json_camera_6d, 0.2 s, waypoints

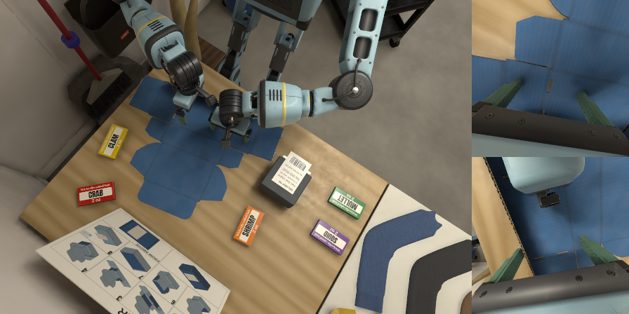R -143 -165 975, -6 31 95, -38 87 -30, 110. L -21 -80 1014, -5 28 96, -92 -38 7, 110. Base. Camera 1766, 4 -28 -96
{"right": {"position": [-0.143, -0.165, 0.975], "rotation": [0.924, 0.377, -0.067, -0.379, 0.874, -0.303], "gripper": 0.110}, "left": {"position": [-0.021, -0.080, 1.014], "rotation": [-0.388, 0.879, -0.277, -0.921, -0.384, 0.069], "gripper": 0.110}, "base": [0.000, 0.000, 0.000]}

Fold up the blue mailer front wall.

{"right": {"position": [-0.149, -0.151, 0.981], "rotation": [0.923, 0.378, -0.066, -0.379, 0.872, -0.311], "gripper": 0.110}, "left": {"position": [-0.021, -0.078, 1.023], "rotation": [-0.381, 0.883, -0.273, -0.924, -0.377, 0.068], "gripper": 0.110}, "base": [0.000, 0.000, 0.000]}
